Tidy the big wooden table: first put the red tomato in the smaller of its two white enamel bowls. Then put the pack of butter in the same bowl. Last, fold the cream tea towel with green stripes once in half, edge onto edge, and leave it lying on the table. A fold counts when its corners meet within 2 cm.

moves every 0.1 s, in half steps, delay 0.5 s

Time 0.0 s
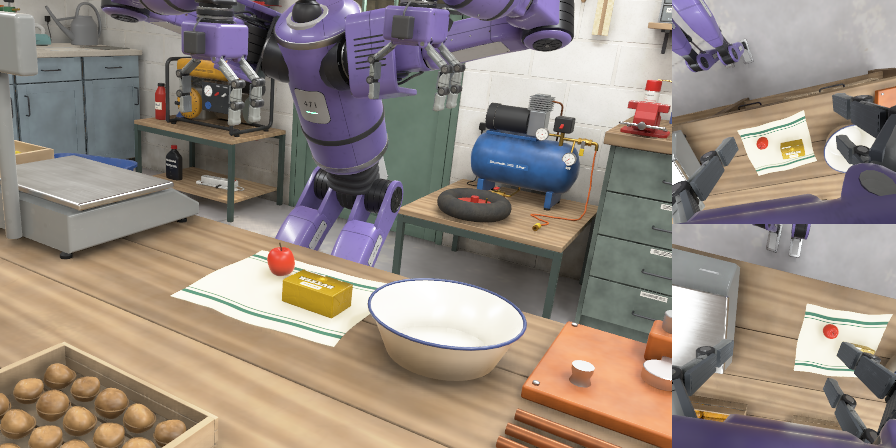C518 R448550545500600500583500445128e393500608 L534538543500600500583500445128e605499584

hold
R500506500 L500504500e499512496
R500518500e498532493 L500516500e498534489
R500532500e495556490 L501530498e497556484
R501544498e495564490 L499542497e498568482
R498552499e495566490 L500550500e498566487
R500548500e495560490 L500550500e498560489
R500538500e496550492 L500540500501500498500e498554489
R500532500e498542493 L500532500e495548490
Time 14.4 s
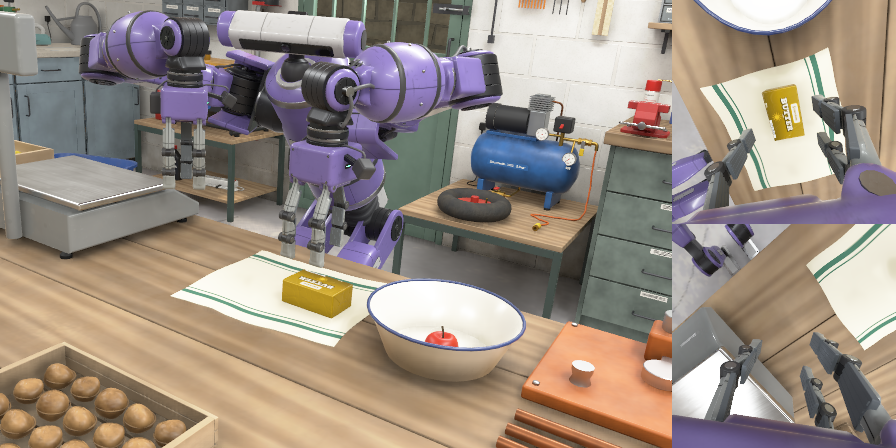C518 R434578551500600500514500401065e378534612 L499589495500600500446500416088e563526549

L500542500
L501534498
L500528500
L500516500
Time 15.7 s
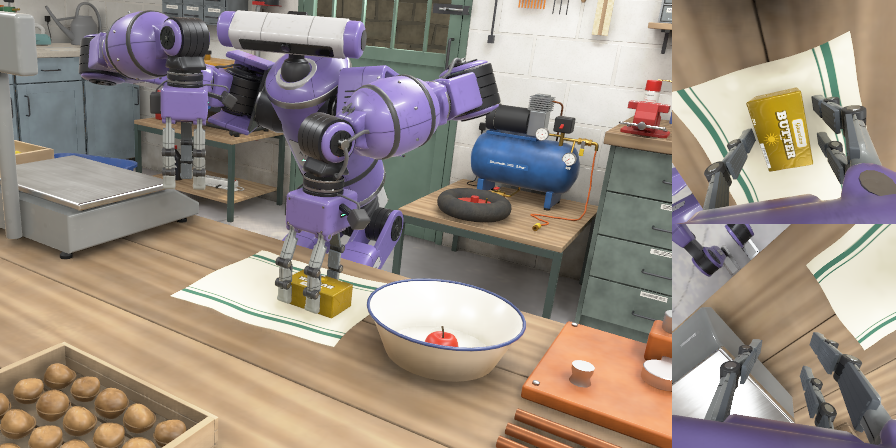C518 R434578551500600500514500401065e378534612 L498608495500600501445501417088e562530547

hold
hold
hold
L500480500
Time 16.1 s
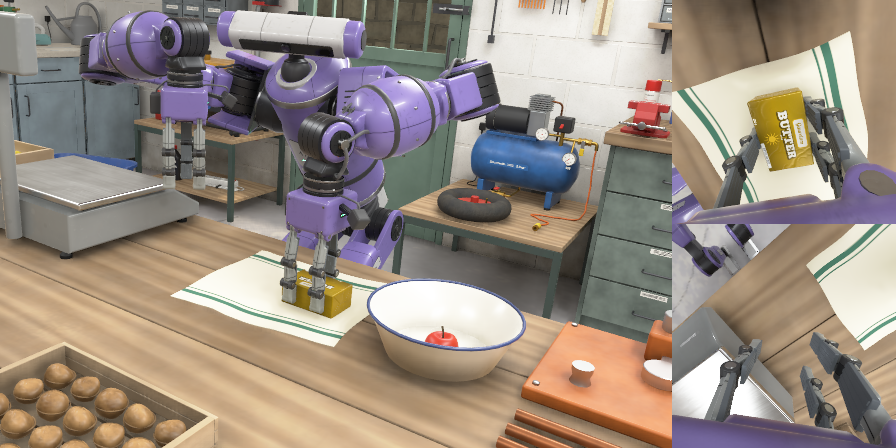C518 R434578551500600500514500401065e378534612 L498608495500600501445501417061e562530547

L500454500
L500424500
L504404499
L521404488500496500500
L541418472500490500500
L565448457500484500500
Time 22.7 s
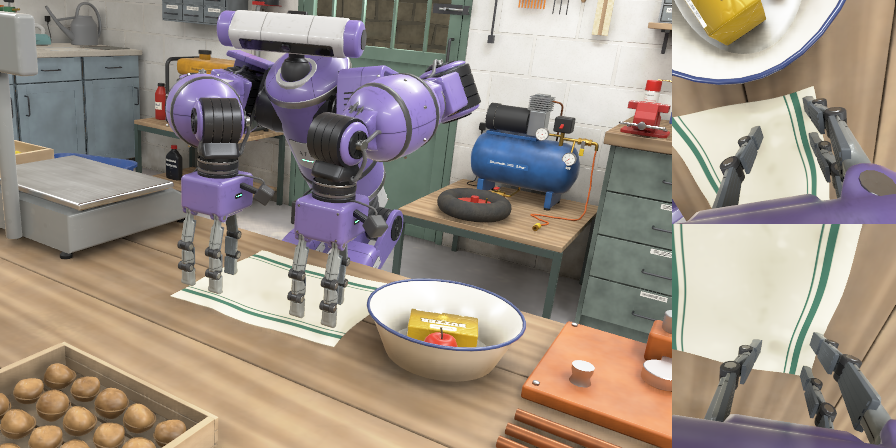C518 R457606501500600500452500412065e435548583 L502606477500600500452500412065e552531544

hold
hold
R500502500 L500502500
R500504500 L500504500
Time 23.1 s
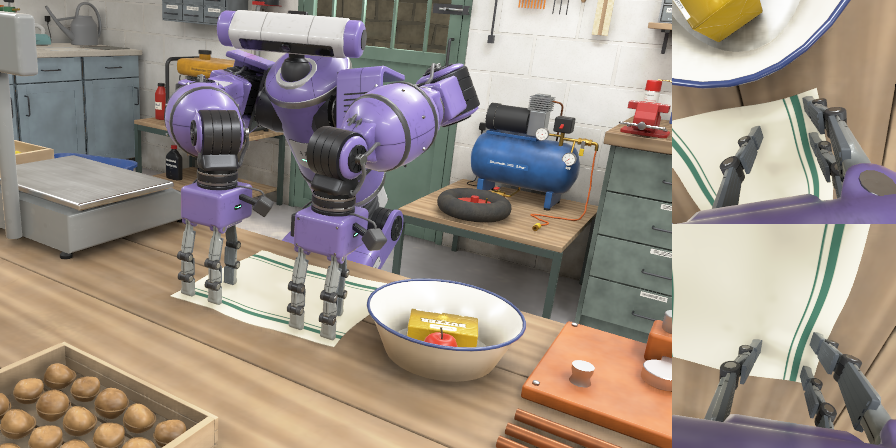C518 R457610501500600500452500412065e435550583 L502610477500600500452500412065e552533543

R500506500 L500504500
L500504500
R500506500
L500506500
hold
R501508498500500500490 L500508500501500498490
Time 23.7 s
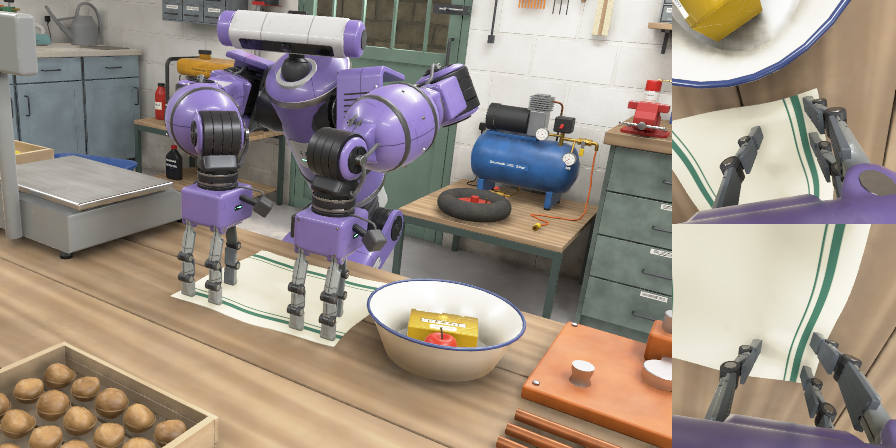C518 R457610501500600500452500412065e435550583 L502610477500600500452500412065e552533543

hold
R501508498501500498490 L498508499500500500490
R501508496 L497508501
R503508497 L497508501502500501490
R503510497500500500490 L498508499502500501490
R504510495500500500490 L496510499500500500490
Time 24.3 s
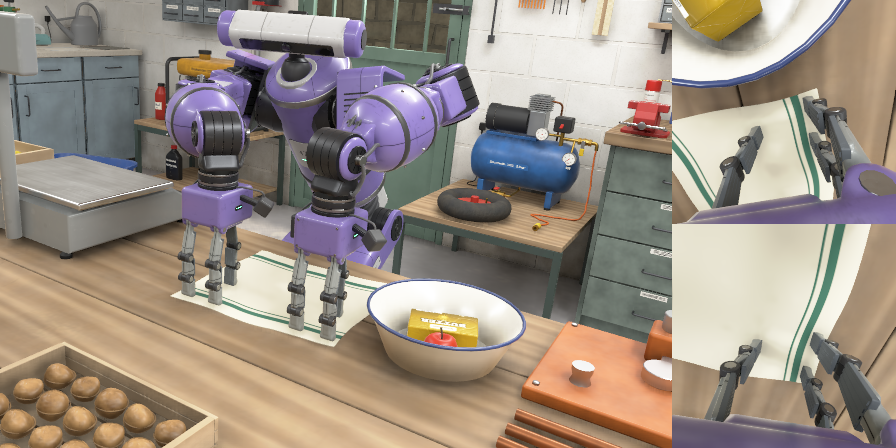C518 R457610501500600499452499412065e435550583 L502610477500600500452500412065e551533543

R506508496501500498490 L496510501500500500490
R506508496 L496508501
R503510497500500500490 L498510499500500500490
R503510497500500500490 L497510501500500500490
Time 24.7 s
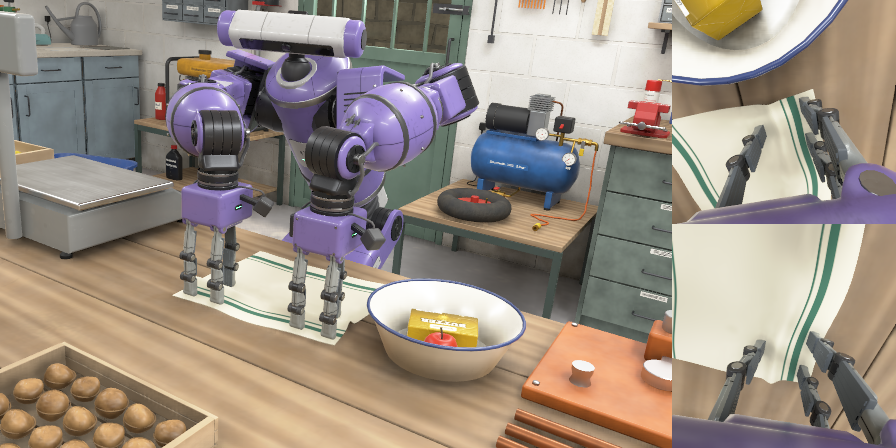C518 R457610501500600499452499412056e435550583 L501610477500600500452500412056e551533543

R504508495501500498490 L498510499502500501490
R504508495501500498490 L496508499502500501490
R503510497500500500490 L498508499501500498490
R503510499500500500490 L499508502501500498490
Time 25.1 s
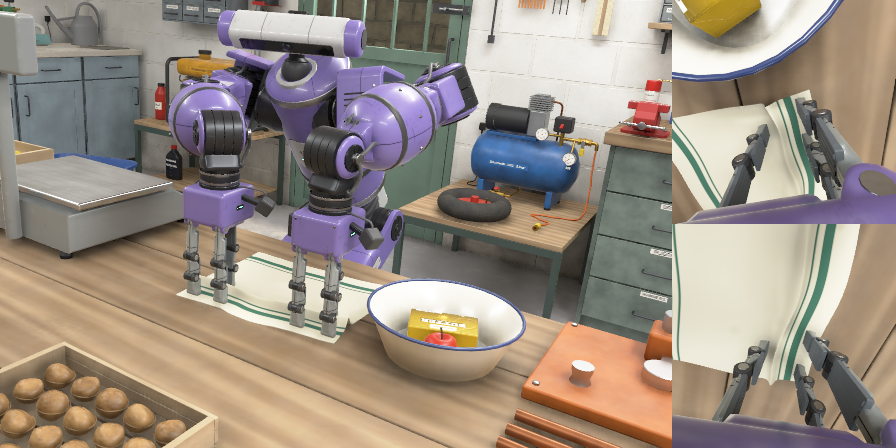C518 R457610501500600499452499412046e437550582 L501610477500600499453499412046e551533543

R503510499501500498490 L500508500502500501490
R501510498501500498490 L500506500502500501492
R501508498501500498490 L500506500500500500495
R500508500501500498491
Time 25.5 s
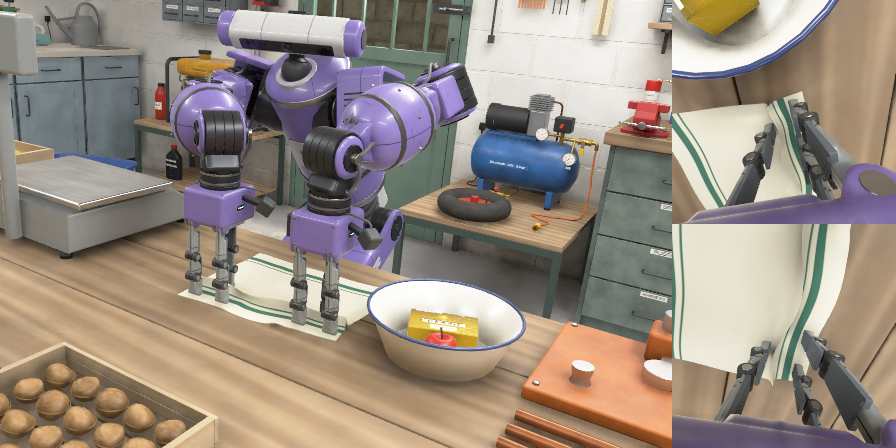C518 R458610500500600499452499412036e439550582 L500610477500600500453499412026e550533543

R502508501500500500493
R500506500
R500506500501500498495
hold
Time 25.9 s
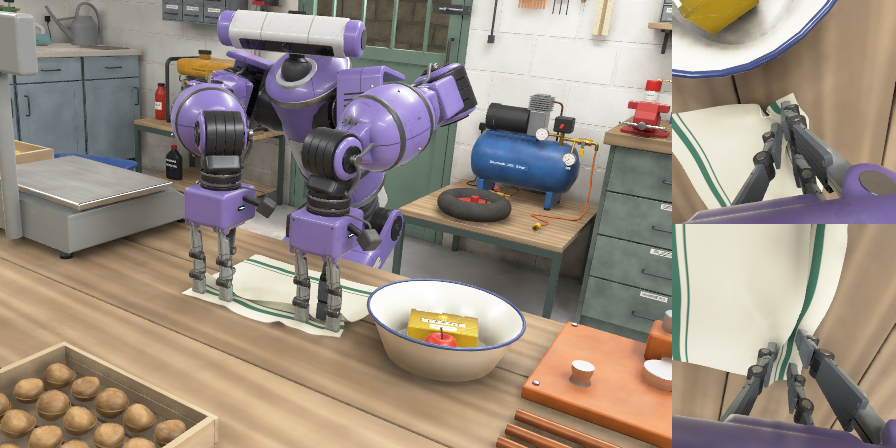C518 R458610500500600499452499412018e439550582 L500610477500600500453500412006e550533543

hold
hold
hold
hold
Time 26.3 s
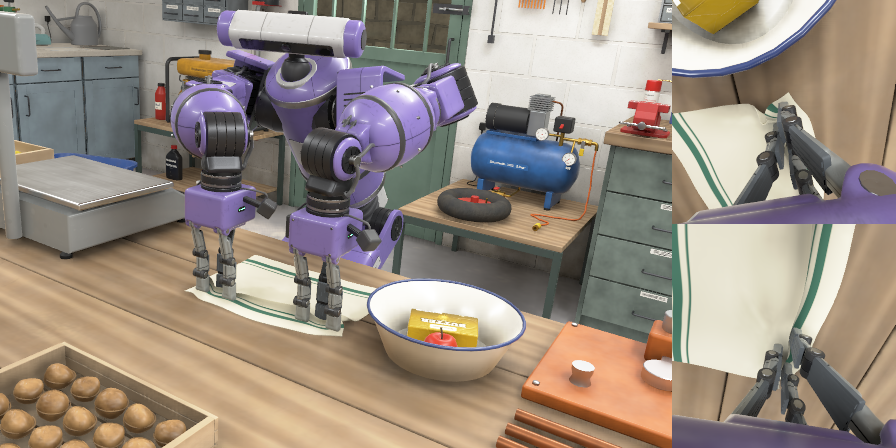C518 R458610500500600499452499412006e438550582 L500611477500600499452499412000e551533543

hold
hold
hold
hold
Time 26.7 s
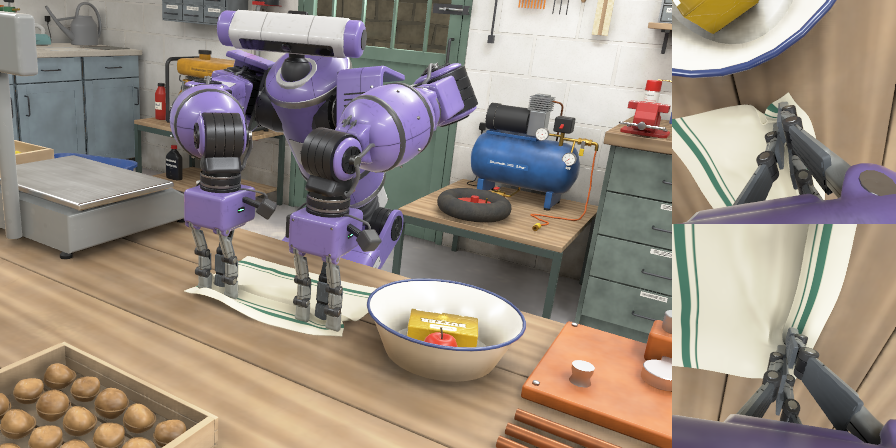C518 R458611500501600499452500412000e438551582 L500611477500600499452499412000e551533543

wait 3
L500496500500500500526
L502490501
L503492505
L505496510
L507500511
L507502511
L504502508
L501500503
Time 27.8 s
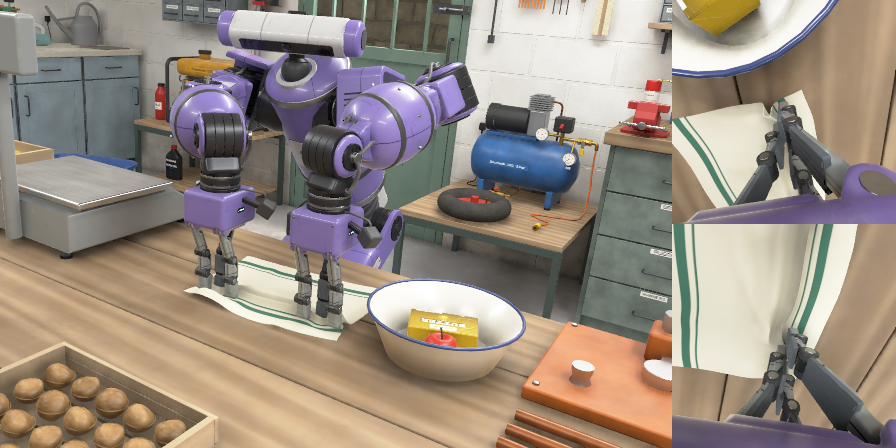C518 R458611500501600499452500412000e438551582 L500609477500600499452499412004e551532543

hold
hold
hold
L500504500
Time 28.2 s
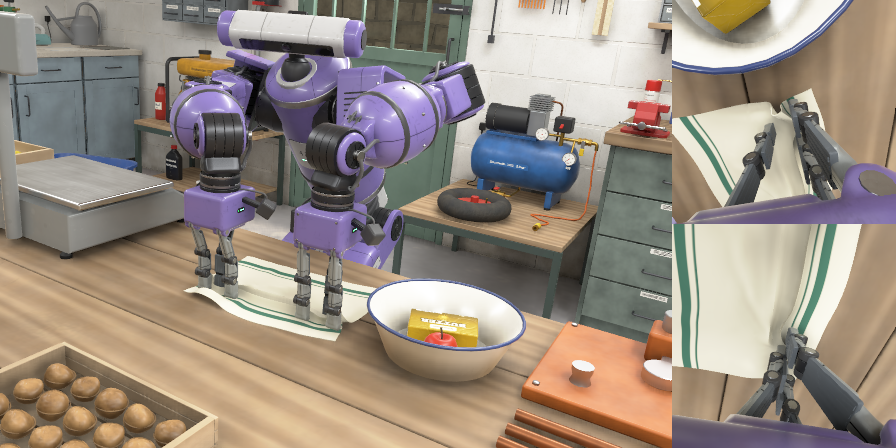C518 R458611500501600499452500412000e438551582 L502609480500600499452499412026e554532544

L500508500
L500508500
L500508500
hold
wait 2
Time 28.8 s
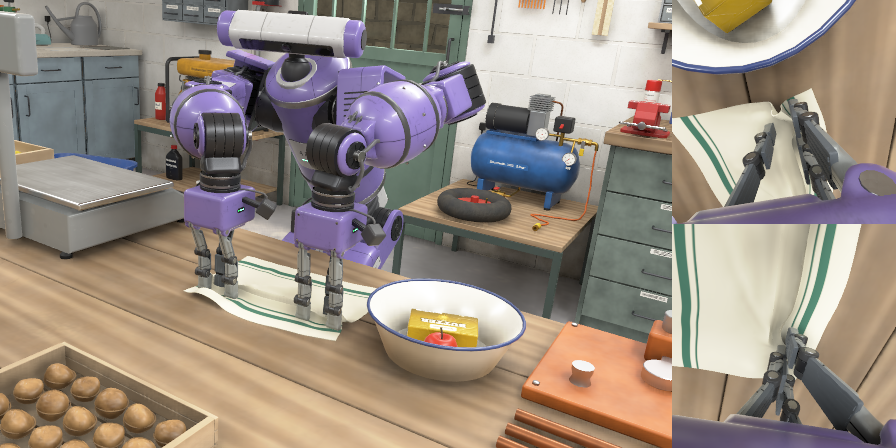C518 R458611500501600499452500412000e438551582 L502610480500600499452499412026e554532545

L500508500503500499490
L500508500503500499490
L500508500500500500490
hold
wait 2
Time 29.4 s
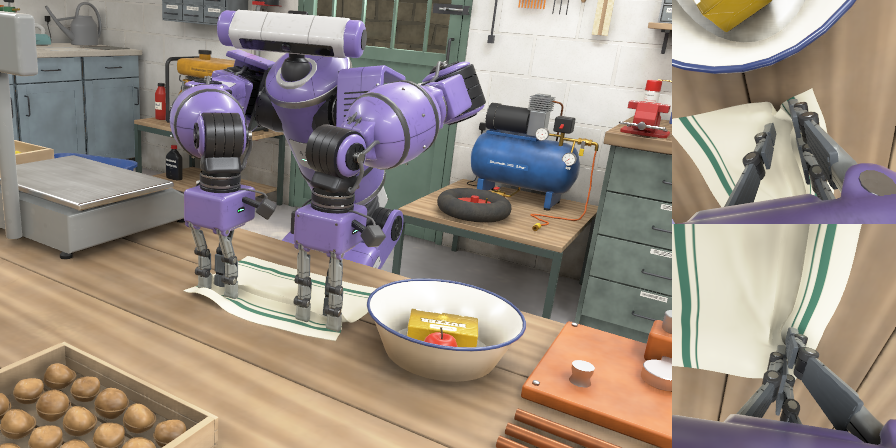C518 R458611500501600499452500412000e438551582 L502610480500600499452499412026e554532544

L501506498502500501495
L499508496
L497508495500500500496
L497508495
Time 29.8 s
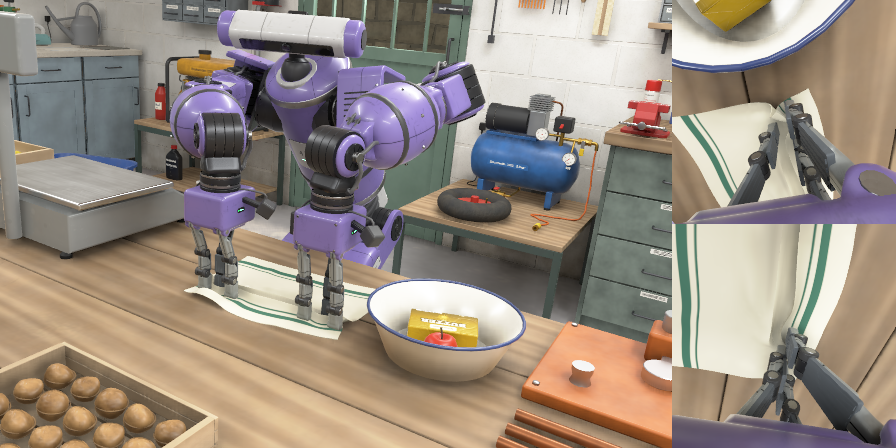C518 R458611500501600499452500412000e438551582 L502610480500600499452499412016e554532544

L498506493502500501495
L496508492
L496508492
L496508492
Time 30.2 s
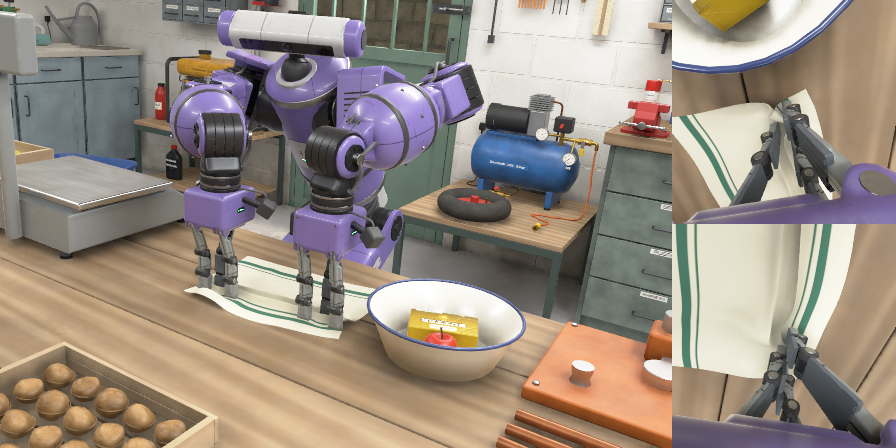C518 R458611500501600499452500412000e438551582 L501610480500600499452499412009e554532544

L496510492
hold
L501508498
hold
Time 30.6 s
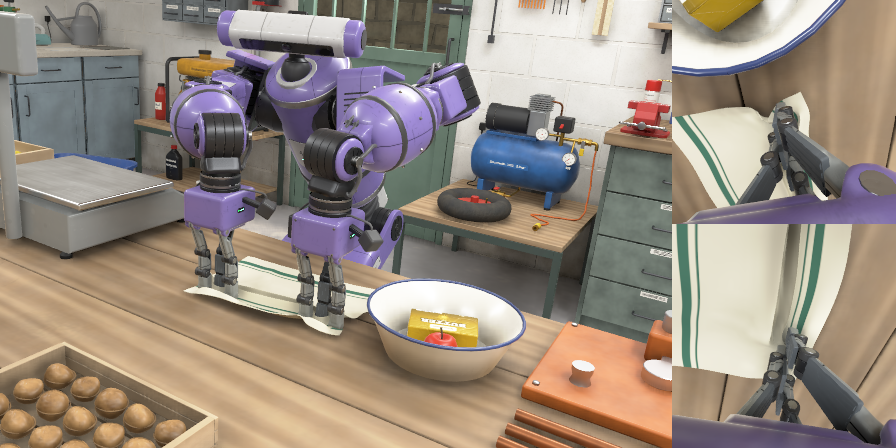C518 R458611500500600499452500412000e438551582 L501611478500600500452500412000e552532544

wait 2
R499488502499500502500 L502494501498500499500
R501472504 L501478504
R501452511497500501500 L501454511497500501500
R501444515497500503500 L502442513495500503500
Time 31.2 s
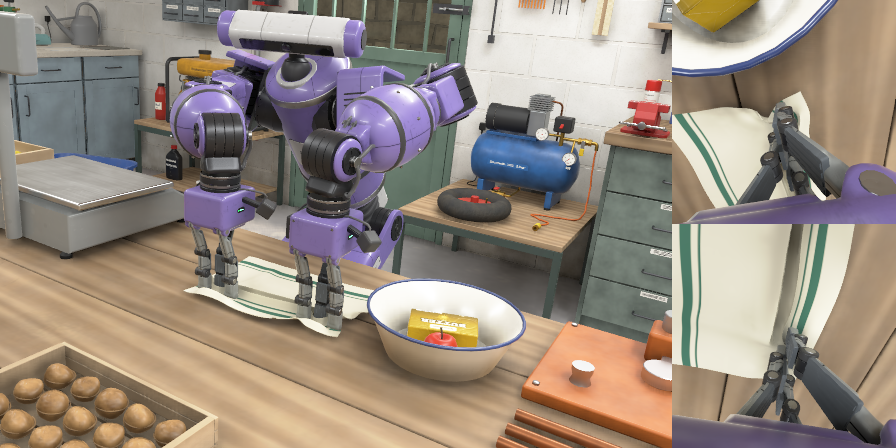C518 R458611500501600499452500412000e438551582 L500611478500600500452500412000e550533543

R500450513497500503500 L501450511495500503500
R502466507 L502468507
R499486502500500500500 L499484502
R498496499 L500496500500500500500
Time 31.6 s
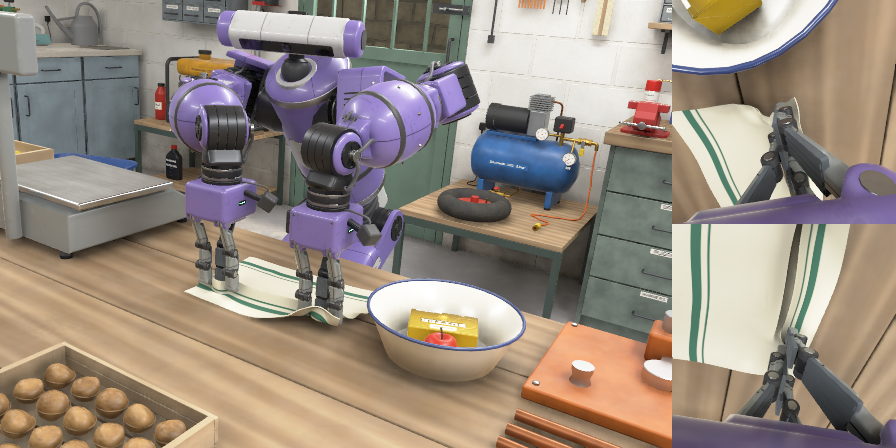C518 R458607501499600499452499412000e436549583 L500608478500600499453499412000e552532544

hold
hold
L500500500
hold
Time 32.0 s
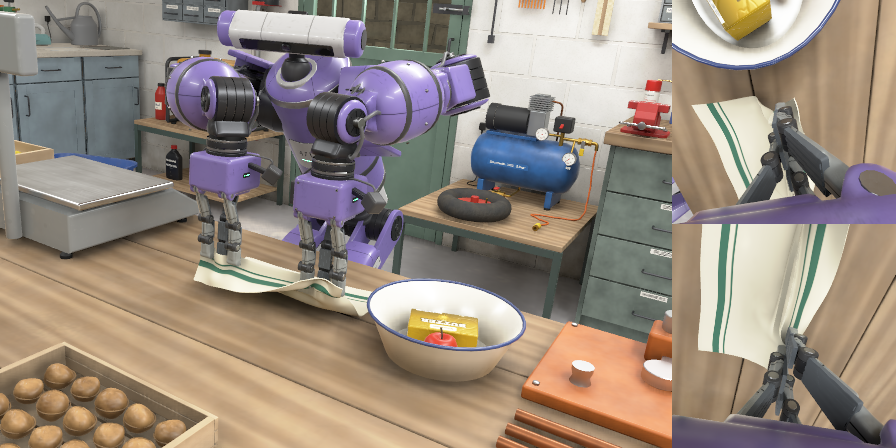C518 R458597503498600496452496412000e430543584 L500598480498600496453496412000e556528546

R499492502 L497492501
R497474503497500501500 L497472503497500501500
R493448508495500503500 L494448506495500503500
R492424512495500503500 L490424511494500504500
R487408513494500504500 L487408515494500504500
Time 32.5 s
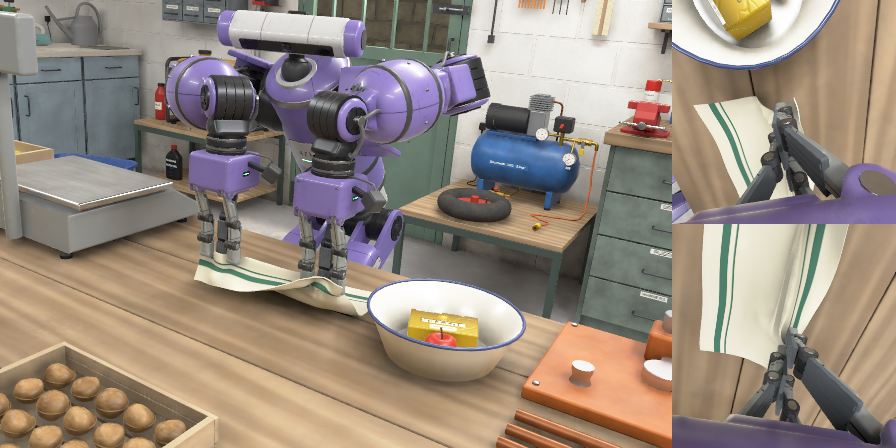C518 R458597503498600496452496412000e430542584 L500598480498600496453496412000e557528546

R487402515492498504500 L489402515494500504500
R490416518493498502500 L492414518495500503500
R497446527497500503500 L496442524496500501500
R504486531499500502500 L503482528
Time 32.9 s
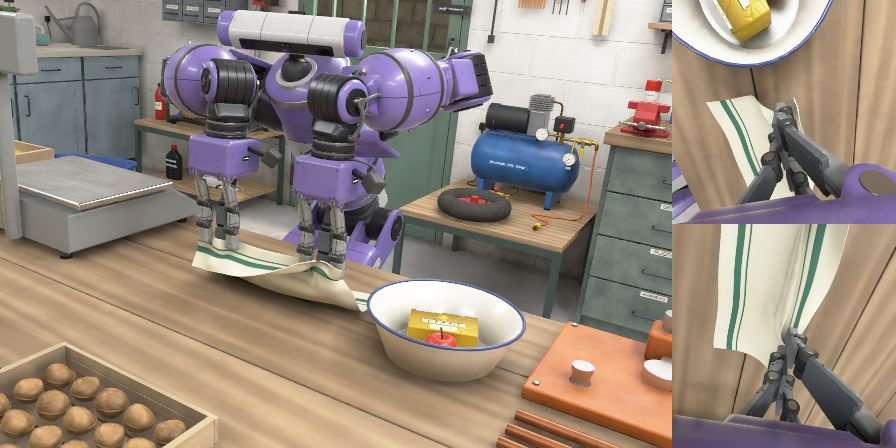C518 R457589504496600494452493412000e428539585 L499590481497600493453493412000e558527547

R513526532503500499500 L513524532
R516552533505500497500 L518550534504500499500
R521558537505500497500 L521556537507500498500
R523554544506500496500 L524554542508500496500
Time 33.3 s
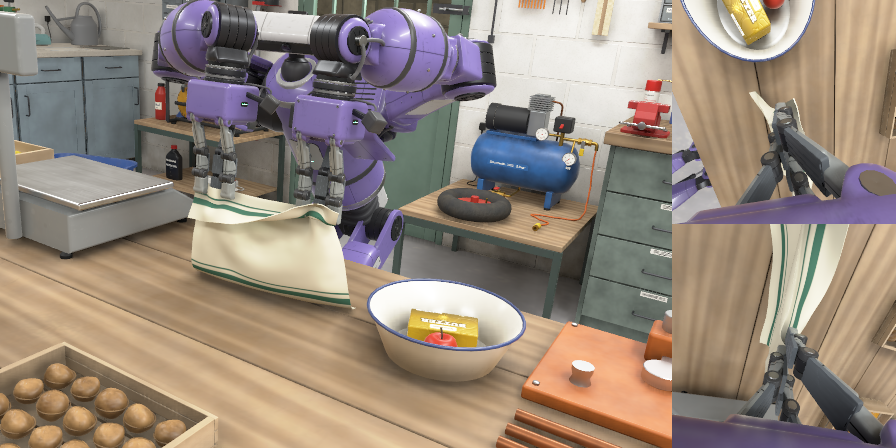C518 R455569508494599488453487413000e423528588 L497570485494599489453487413000e560522550

R524550548508500496500 L525550546508500496500
R526548547508500496500 L526548547507500498500
R526548547508500496500 L528548548507500498500
R526542549508500496500 L528544549508500496500
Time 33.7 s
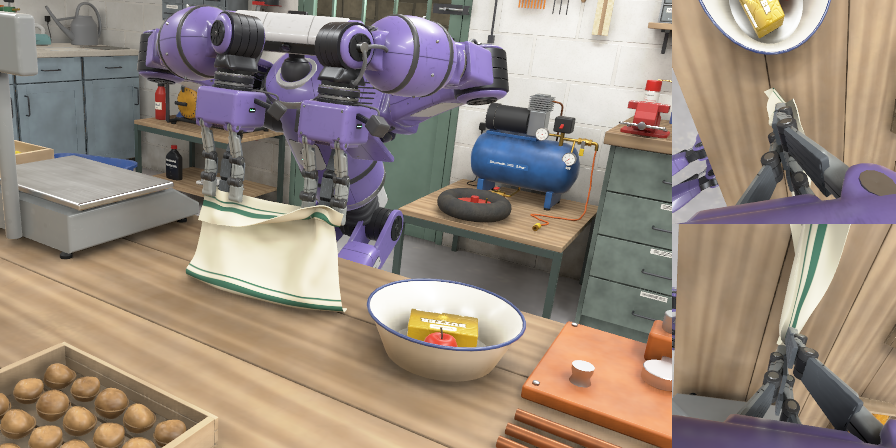C518 R458576515494599490453488412000e415529590 L500575493494599489453488412000e567524552

R525538546508500496500 L526538549506500496500
R525532544 L525534544505500497500
R523530544505500497500 L524530542505500497500
R522524541 L522524541
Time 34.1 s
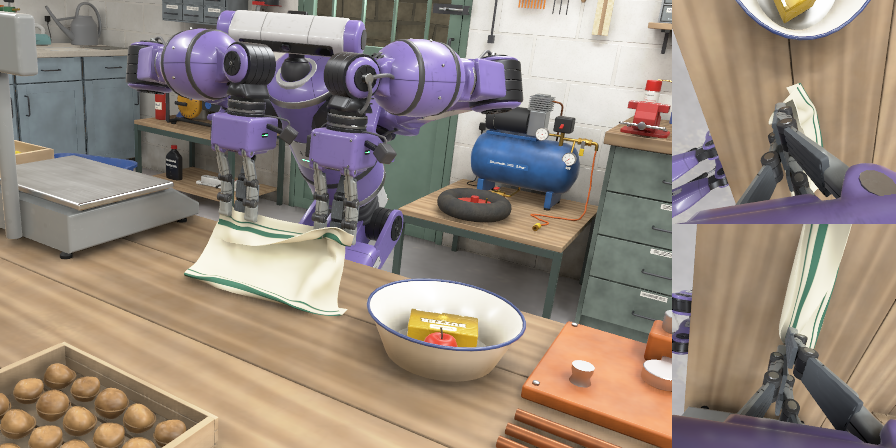C518 R463587526497600494453493412000e409534591 L505587503497600494453493412000e575528555

R518520535503500497500 L519520536504500499500
R513514525 L514514526
R507506511503500499500 L507506511
hold
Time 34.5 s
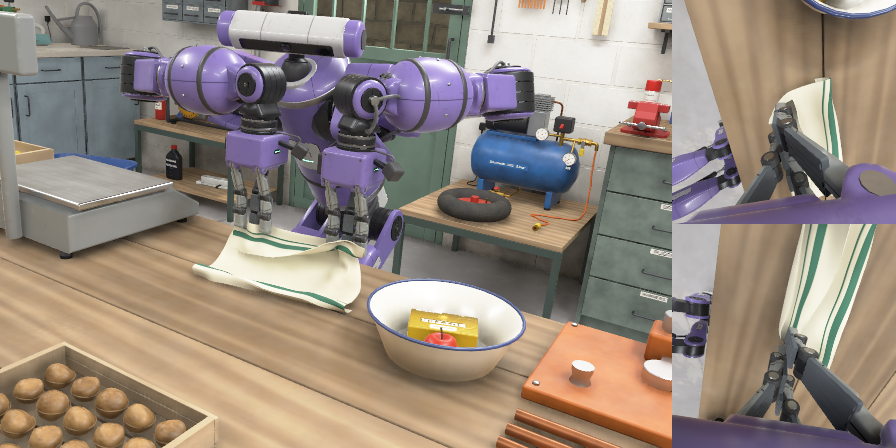C518 R469595536499600498453497412000e406539592 L511595513499600498453497412000e583532559

hold
L500500500
hold
R494500487 L496500488501500498500
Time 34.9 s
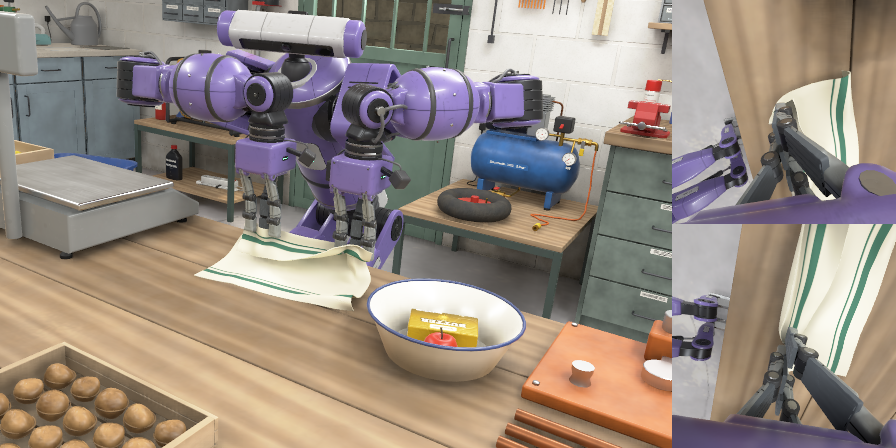C518 R472599543500600499453499412000e404542592 L514599520499600500453499412000e588536562

R486498472502498501500 L491498472
R477496456 L486496455503500499500
R472496446503498499500 L482496447
R472500446 L479500444501498498500
R471504448 L478504446501498498500e452486473
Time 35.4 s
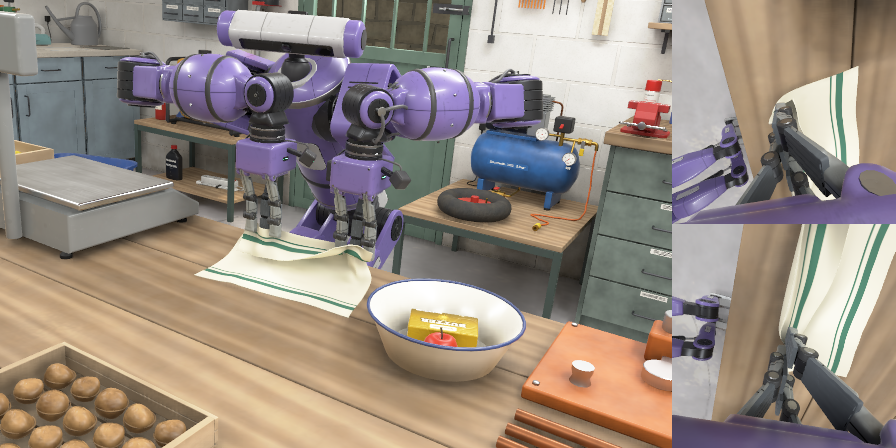C518 R472599543500600500453500412000e404542592 L515599520499600500453500412000e588536562

R471508448500498500500 L479508449501498498500e452492473
R472510451502498501500 L478512453501498498500
R474512458502500501500 L481512458501500498500
R480512466 L486510466
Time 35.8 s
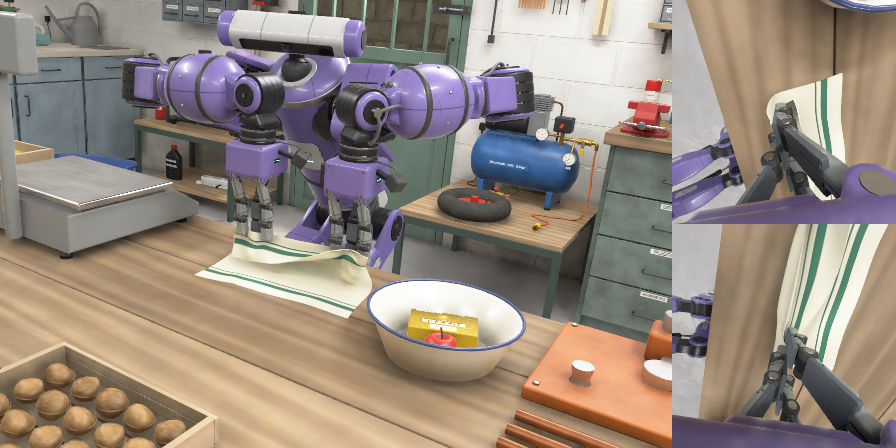C518 R468598534501600502454502411000e407542591 L512598512500600502453502412000e581532558

R488506479 L492506480
R494502494
hold
hold
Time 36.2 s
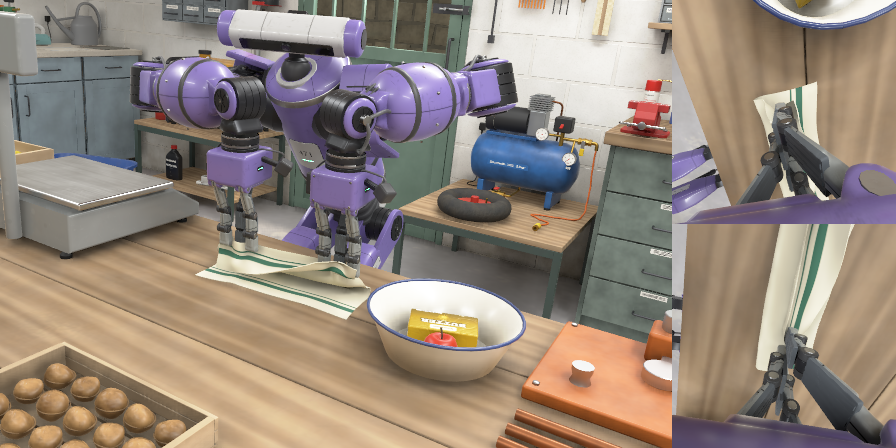C518 R463599522502600504455504411000e412544588 L506600500502600504454504411000e570529552

R498502499500498500500
hold
R496502494499502502500 L501502492
R492502485499504502500 L492502478500502500500
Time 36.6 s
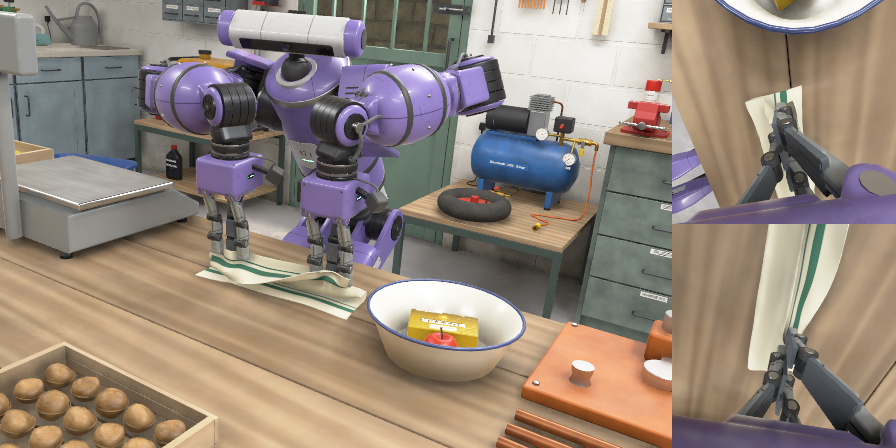C518 R460601517502600504455505411000e416545587 L504601496502600504454505411000e565528549

R491506476500504500500 L489506471
R489512477 L488512473
R489514484 L493514483
R494512492 L498512493
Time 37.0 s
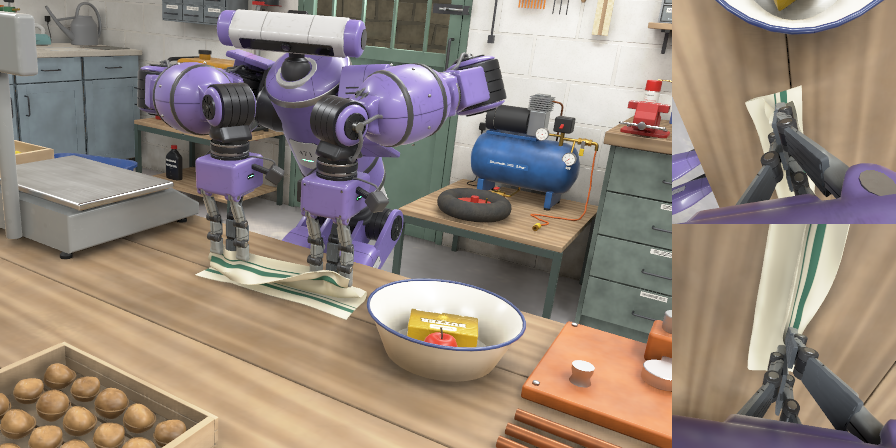C518 R460601517502600504455504411000e415545587 L504601496502600504454504411000e565528549

R501510503 L504508501
R506510513 L507508511
R506510519 L509508518
R508512520 L512510521
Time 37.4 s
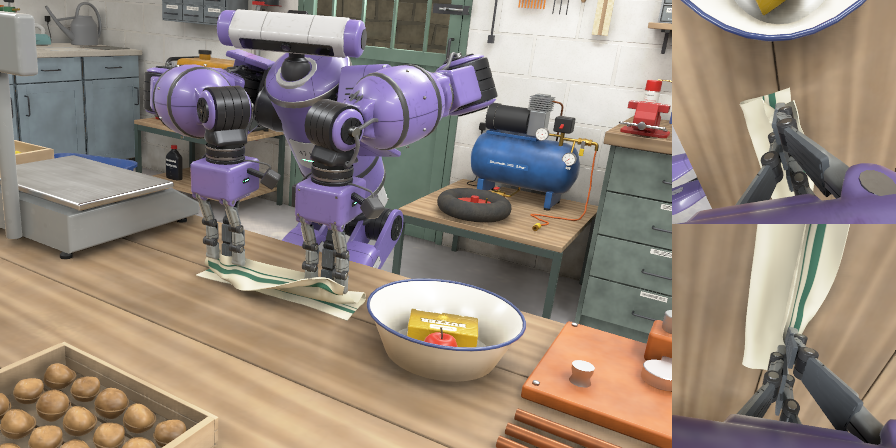C518 R459602513502600504453505412000e419546586 L502603490502600504454505412000e559528547

R509514518 L511514516
R506516513 L509516511
R503518509 L506518508
R501520504 L503520505
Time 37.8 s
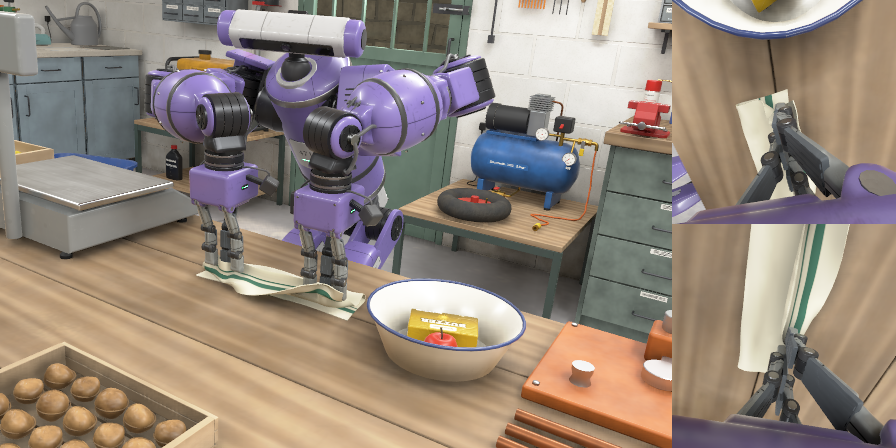C518 R459605513502600504453504412000e419547586 L502605491502600504453505412000e559529547

R499520502 L502518501
hold
hold
R499504497492500506500 L503510497
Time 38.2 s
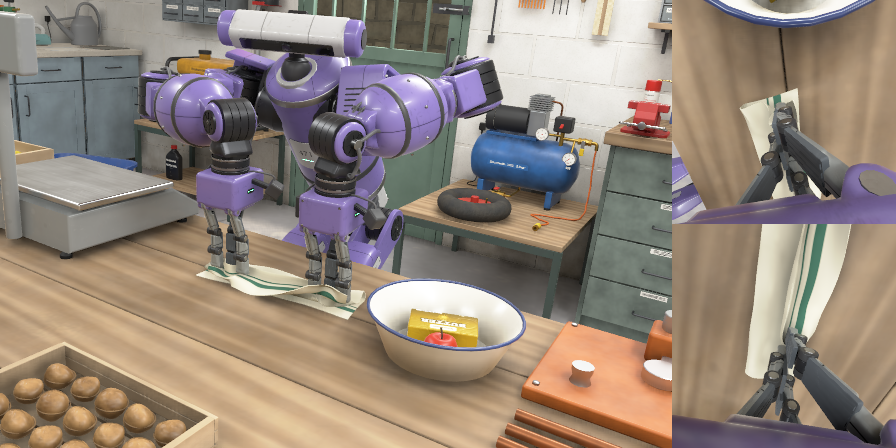C518 R460607517502600503453504412000e416548587 L504608494502600504453504412000e563529548

R500490494483500513500 L503508499
R500478494476500515500 L504506499
R501468492471500516500
R501468490471500516500
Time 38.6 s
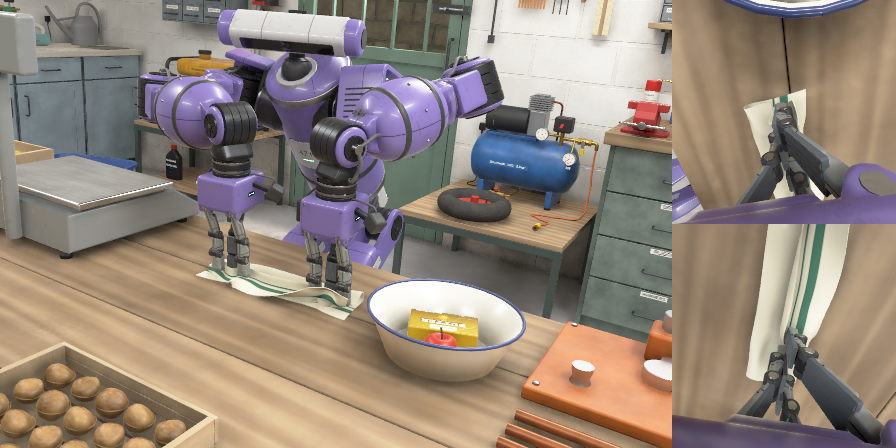C518 R461609517502600503453503412000e415549587 L504609495501600504453504412000e564530548

R499476489473498516500
R497486491477500513500 L503508499
R498492493482500509500
R499496496490500505500
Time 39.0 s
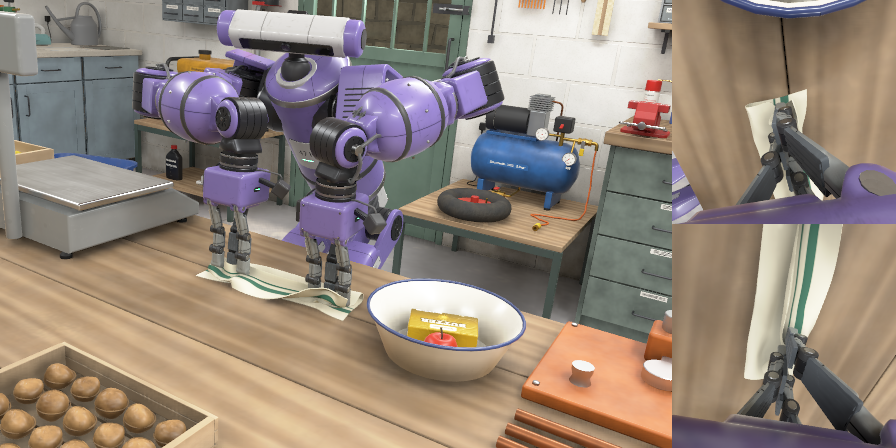C518 R461606516495599491453489412000e412546588 L504609495501600504453504412000e564530548

hold
hold
R499512504500500500500
R501524509
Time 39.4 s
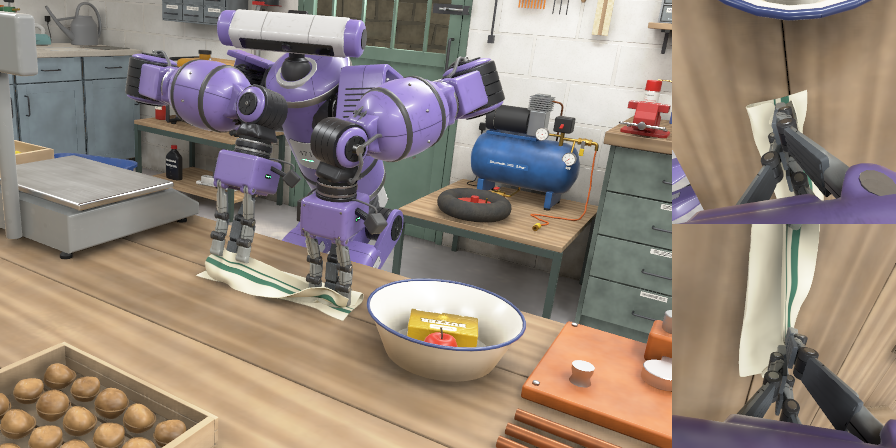C518 R461601514484594470456466417000e409540590 L504609495501600504453504412000e564530548

R502528511503500499500
R502524511508500496500
R499522508518500491500
R499518504528500486500
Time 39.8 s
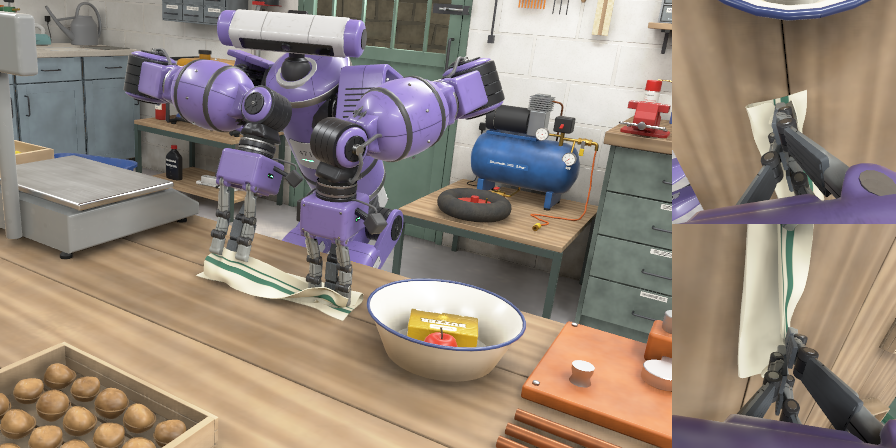C518 R461600514482592466457461419000e409539590 L504609495501600504453504412000e564530548

R499514502531500483500
R499514502530500485500
R498512499530500485500
R499512497529500484500
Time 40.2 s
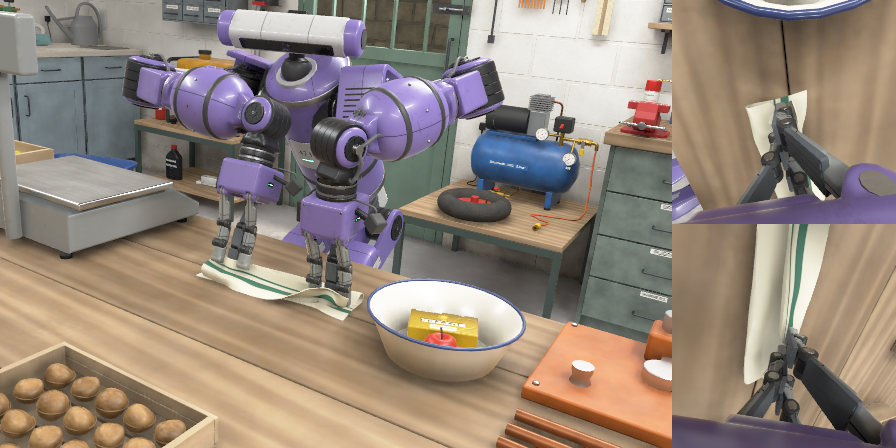C518 R461605516483593468456464418000e408542590 L504609495501600504453504412000e564530548

R497510497518500489500
hold
hold
R499504502497500503513 L504508501498500499513
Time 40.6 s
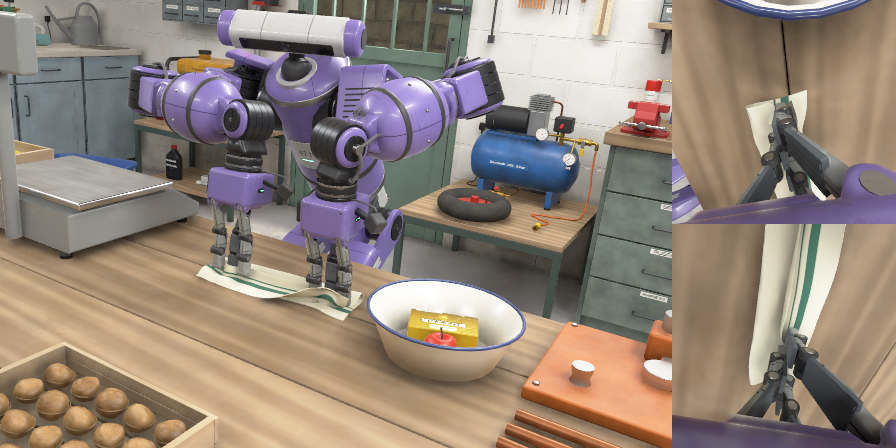C518 R461608517494599490453488412000e411546588 L504609495501600503453504412000e564530548

R501506503494500504521 L503506503496500501521
R504502508 L506502506
R505498510499500502529 L509500510500500500529
R505496510 L507500511
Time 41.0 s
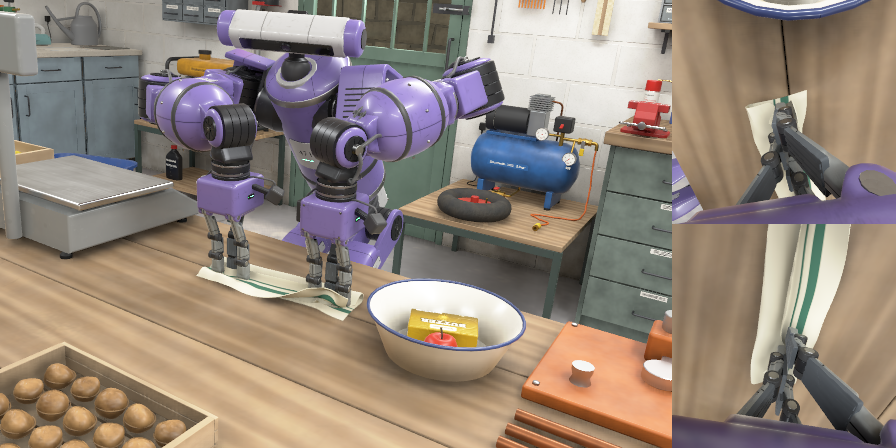C518 R461609517502600504453504412000e416549587 L504609495501600504453504412000e564530548

R504496508500500500520 L505498510500500500523
R504498508 L504498508
R506498508500500500509 L504498508501500498509
R506500508 L504498508
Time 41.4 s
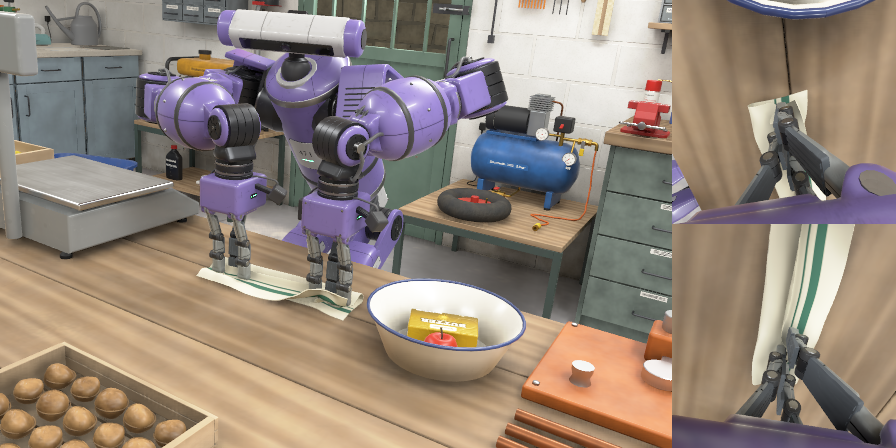C518 R461609518501600501453501412002e414549587 L504609496500600501453501411000e566530549

R504500508500500500508 L504500508500502500507
R504500508 L504500508
R504500508 L504500508
R504500508 L504500508
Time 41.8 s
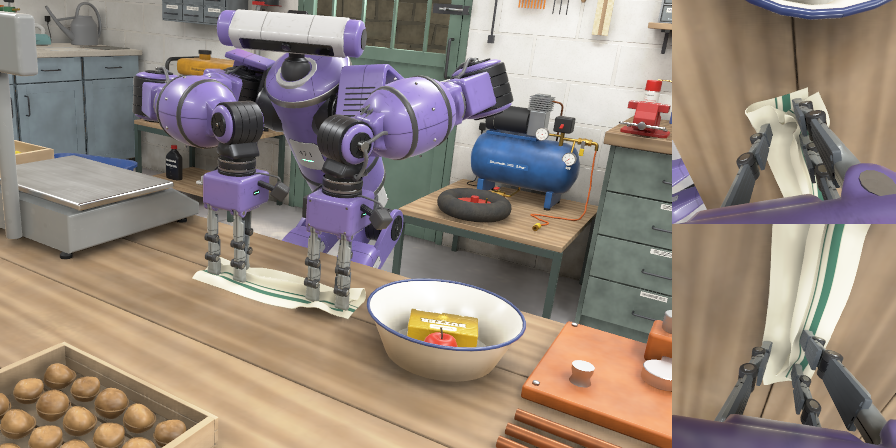C518 R462609520500600501453501412037e413548588 L506609498500600501454501411037e569530551

R504502506 L504500508
hold
hold
R500500500
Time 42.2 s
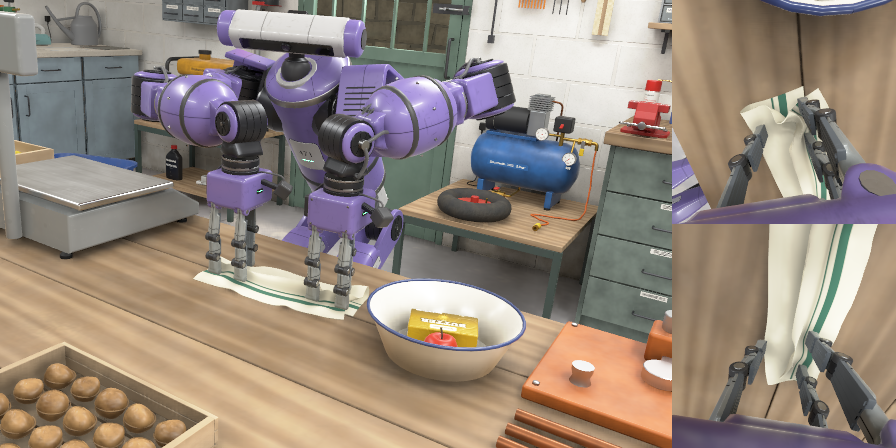C518 R463608522500600501453501412052e412548588 L507608499501600501453502412052e570530551

hold
R500496500 L500498500
R500482500 L500482500
R497464497500500500513 L499464497497500501513
